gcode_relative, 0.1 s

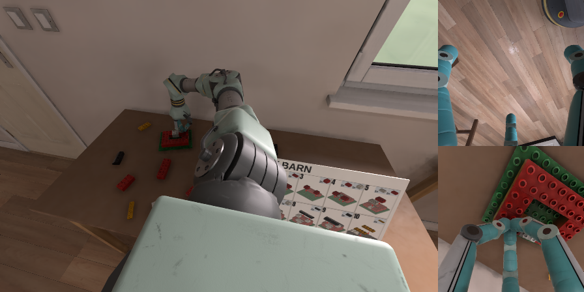R 357 -693 803, 2 0 -100, 94 34 1, 0, tips 0 -9 147, 6 2 145, -7 2 145. L 49 611 1083, 0 0 -100, 0 -100 0, 142, tips 0 82 147, 71 -41 147, -71 -41 147. Base. Head -78 47. Camera 38 -72 1402, 14 -67 -73, -98 -21 0

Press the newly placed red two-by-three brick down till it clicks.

T1 G91 G1 X0.5 Y-1.3 Z5.8
T1 M100 (middle) 1.1 0.8 0.3
T2 G91 G1 X0.3 Y-0.6 Z0.3
